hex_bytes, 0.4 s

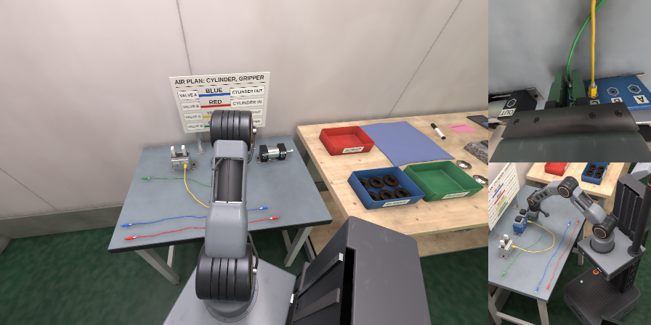R -18 672 639, -1 100 6, -99 0 -14, 13. Base. Head -65 46. Camera 722, 0 72 70, 100 0 0

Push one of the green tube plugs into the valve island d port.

7588048028017F07FCFEB800800800800800
